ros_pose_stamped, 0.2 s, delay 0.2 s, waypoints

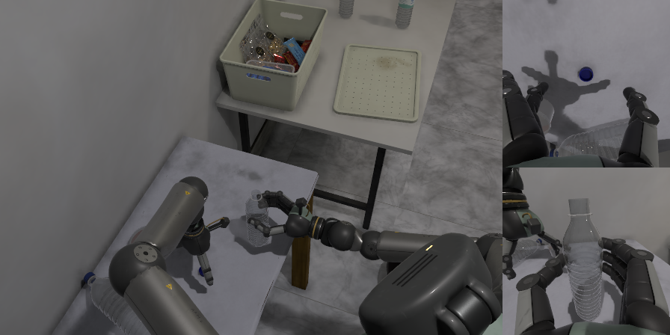R 665 19 146, 71 71 0, 71 -71 0, 51, tips 0 -38 145, 23 27 146, 0 30 146, -23 29 146. L 631 209 75, -1 0 -100, -100 0 1, 119, tips 0 69 145, 23 -103 129, 0 -67 147, -23 -102 129. Camera -94 285 1296, 61 -20 -77, -38 -92 -6
right_pose: {position: {x: 0.6648, y: 0.0188, z: 0.1458}, orientation: {x: -0.653, y: -0.270, z: -0.653, w: 0.272}}
right_gripper: {position: 0.0506}
right_thumb: {thumb_x: 0.0000, thumb_y: -0.0385, thumb_z: 0.1447}
right_index: {index_x: 0.0230, index_y: 0.0267, index_z: 0.1461}
right_middle: {middle_x: 0.0000, middle_y: 0.0298, middle_z: 0.1464}
right_ring: {ring_x: -0.0230, ring_y: 0.0293, ring_z: 0.1464}
left_pose: {position: {x: 0.6310, y: 0.2086, z: 0.0750}, orientation: {x: 0.708, y: -0.706, z: -0.003, w: 0.001}}
left_gripper: {position: 0.1186}
left_thumb: {thumb_x: 0.0000, thumb_y: 0.0694, thumb_z: 0.1454}
left_index: {index_x: 0.0230, index_y: -0.1027, index_z: 0.1292}
left_middle: {middle_x: 0.0000, middle_y: -0.0669, middle_z: 0.1471}
left_ring: {ring_x: -0.0230, ring_y: -0.1019, ring_z: 0.1294}

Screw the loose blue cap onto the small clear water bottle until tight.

right_pose: {position: {x: 0.6649, y: 0.0189, z: 0.1457}, orientation: {x: -0.653, y: -0.275, z: -0.651, w: 0.271}}
right_gripper: {position: 0.0358}
right_thumb: {thumb_x: 0.0000, thumb_y: -0.0202, thumb_z: 0.1415}
right_index: {index_x: 0.0230, index_y: 0.0194, index_z: 0.1449}
right_middle: {middle_x: 0.0000, middle_y: 0.0195, middle_z: 0.1444}
right_ring: {ring_x: -0.0230, ring_y: 0.0190, ring_z: 0.1444}
left_pose: {position: {x: 0.6294, y: 0.2069, z: 0.0469}, orientation: {x: 0.714, y: -0.700, z: -0.003, w: 0.001}}
left_gripper: {position: 0.0909}
left_thumb: {thumb_x: 0.0000, thumb_y: 0.0565, thumb_z: 0.1452}
left_index: {index_x: 0.0230, index_y: -0.1026, index_z: 0.1294}
left_middle: {middle_x: 0.0000, middle_y: -0.0497, middle_z: 0.1467}
left_ring: {ring_x: -0.0230, ring_y: -0.1022, ring_z: 0.1291}
